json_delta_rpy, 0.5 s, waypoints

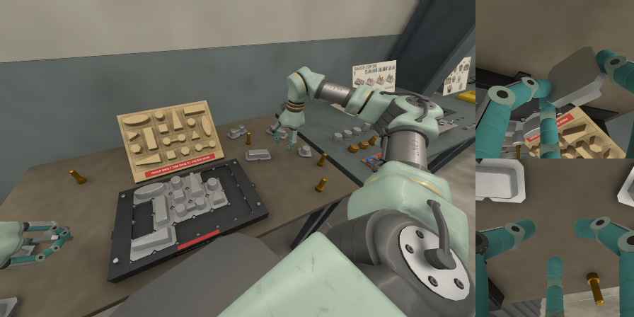R 431 -511 80, -1 0 -100, -82 -57 1, 45, tips 0 -30 146, 27 15 146, -26 15 147. L 475 267 58, 28 -25 -93, 58 82 -5, 40, tips 0 52 147, 1 -12 145, -12 -17 149. Base. Camera 94 -46 492, 61 -40 -69, -55 -84 0

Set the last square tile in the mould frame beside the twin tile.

{"right": {"position": {"x": 0.1, "y": -0.2, "z": 0.4}, "rotation": {"roll": 0.1, "pitch": 0.0, "yaw": 0.0}, "thumb": {"thumb_x": 0.0, "thumb_y": -0.4, "thumb_z": -0.3}, "index": {"index_x": -0.5, "index_y": 0.1, "index_z": 0.0}, "middle": {"middle_x": -0.3, "middle_y": 0.1, "middle_z": 0.1}}, "left": {"position": {"x": -4.5, "y": -32.7, "z": -15.8}, "rotation": {"roll": -8.3, "pitch": -16.1, "yaw": -3.3}, "grip": 0.17, "thumb": {"thumb_x": 0.0, "thumb_y": -18.5, "thumb_z": -2.4}, "index": {"index_x": -7.2, "index_y": 1.5, "index_z": -3.7}, "middle": {"middle_x": 12.8, "middle_y": 19.4, "middle_z": -8.8}}, "base": {"forward": 0.0, "left": -0.1, "turn_left": 0.0}}
